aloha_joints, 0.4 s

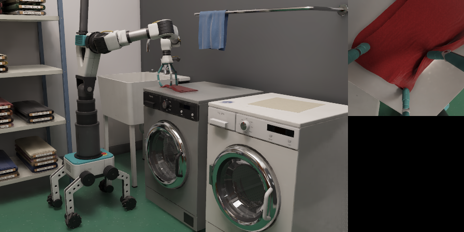R joints 116 45 -118 98 -82 81 38, 529 -220 870, -2 -13 -99, -98 -18 4, 111, tips 0 -82 200, 45 26 200, -45 26 199. Torso joints 279. Base. Camera -953 -2277 1242, 58 78 -23, 80 -60 0
[2.019, 0.789, -2.064, 1.716, -1.437, 1.420, 0.670, 0.63, 0.000, -0.082, 0.200, 0.045, 0.026, 0.200, -0.045, 0.026, 0.199, 0.279, 0.000, 0.000, 0.000]

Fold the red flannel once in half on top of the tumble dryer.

[2.037, 0.792, -2.056, 1.719, -1.422, 1.444, 0.665, 0.65, 0.000, -0.085, 0.199, 0.046, 0.026, 0.200, -0.046, 0.027, 0.199, 0.279, 0.000, 0.000, 0.000]
